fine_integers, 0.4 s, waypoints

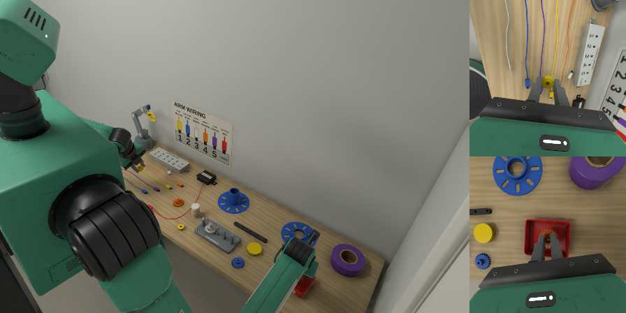R 574 -371 64, 41 10 -91, 25 -97 1, 12. L 479 399 109, 38 14 -92, 93 -1 38, 25. Base. Camera -59 -610 970, 61 53 -59, 68 -73 5
57401,-37066,6355,-29965,-3855,-6653,1193,47857,39924,10896,20382,20835,5541,2467,0,0,0

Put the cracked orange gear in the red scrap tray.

57493,-37047,3871,-29995,-3714,-6542,1,47856,39923,10897,20380,20834,5538,1218,-8,3,1
